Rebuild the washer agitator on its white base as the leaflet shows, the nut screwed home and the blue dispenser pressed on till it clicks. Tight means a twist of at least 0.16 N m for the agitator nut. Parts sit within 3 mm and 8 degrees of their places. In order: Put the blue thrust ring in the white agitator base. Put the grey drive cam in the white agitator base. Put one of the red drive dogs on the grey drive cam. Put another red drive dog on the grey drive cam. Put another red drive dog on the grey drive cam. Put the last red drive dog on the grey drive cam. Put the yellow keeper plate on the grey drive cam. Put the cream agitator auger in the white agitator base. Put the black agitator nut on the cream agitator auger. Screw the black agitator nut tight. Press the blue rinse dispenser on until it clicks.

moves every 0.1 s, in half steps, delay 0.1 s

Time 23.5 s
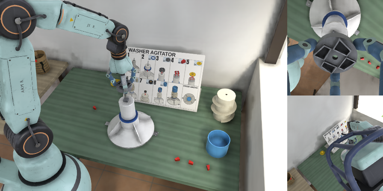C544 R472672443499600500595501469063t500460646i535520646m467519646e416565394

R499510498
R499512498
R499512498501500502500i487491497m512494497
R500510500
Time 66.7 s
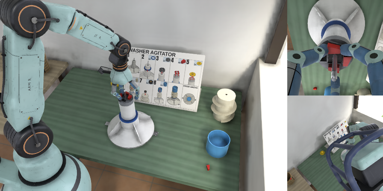C544 R469686444495600499572504570048t500483648i516507646m448530646e422568400

Rt500501500i499500500
Rt500496501i501502500m499501500
Rt500495501i503503500m497502500
R500502500t500493500i505503500m495503500
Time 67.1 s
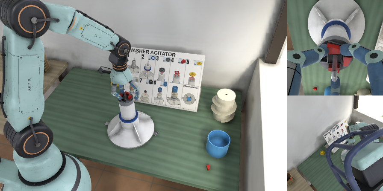C544 R469686444495600499572504570050t500480648i516508646m447531646e422568400

Rt500474498i524515500m486507500
Rt500468498i536522499m485508501
Rt500473498i530518499m486507500
Ri514509500m494503500
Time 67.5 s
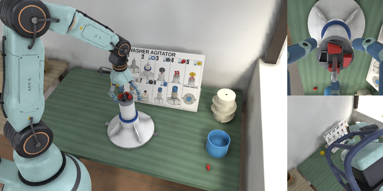C544 R469686444495600499572504570105t500450647i545526646m431540647e422568400

Ri502502501m502499500
Rt500499500i498499501m506497500
Ri498499500m508496500
Rm508496500
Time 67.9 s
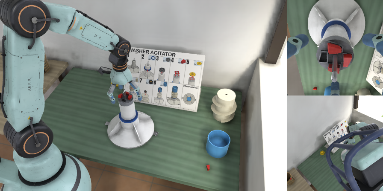C544 R469686444495600499572504570107t500446647i548528647m435537647e422568400

Rm508495500
Rm508495500
Rm508495500
Rm508495500
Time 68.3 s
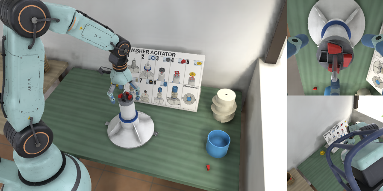C544 R469686444495600499572504570099t500445647i547527647m445532647e422568400

Rm508495500
hold
hold
hold
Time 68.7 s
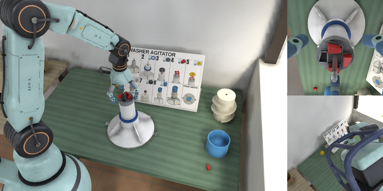C544 R469686444495600499572504570093t500445647i547527647m453527647e422568400

hold
R500498500
R500484500
R500468500
R500446500501500495500
R499432498502500492500
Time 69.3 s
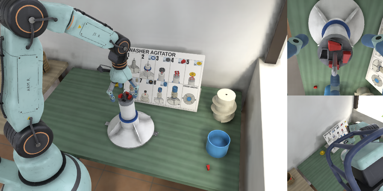C544 R469681444495600499572504570093t500445647i547527647m453527647e418566396

R499442498500500493500
R500462500
R501482502
hold
